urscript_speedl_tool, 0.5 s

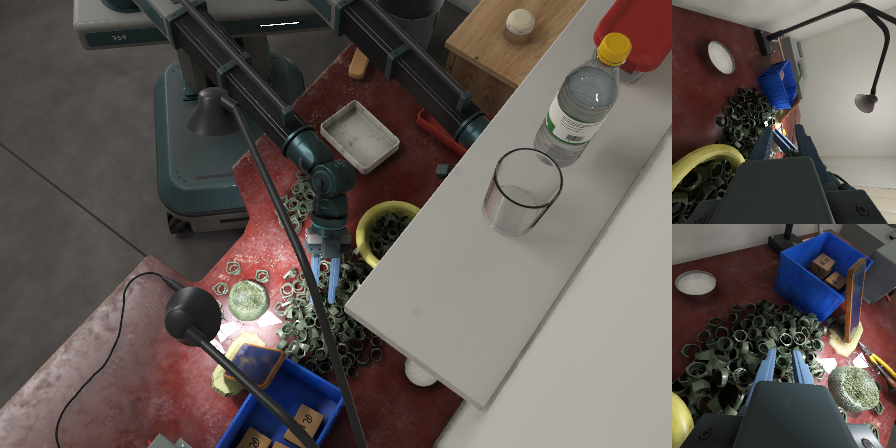R 21 1337 479, -6 72 -69, -98 -17 -9, 23. L 190 1235 529, -70 29 -65, -31 -95 -9, 32. Camera 1399, 3 90 43, 100 -3 0

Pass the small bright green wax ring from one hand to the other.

speedl(in_tool([-0.010, -0.002, 0.014, 0.03, -0.10, 0.00]), a=5) # right
rq_move(181) # right
speedl(in_tool([0.000, 0.000, 0.000, 0.00, 0.00, 0.00]), a=5) # left
rq_move(153) # left
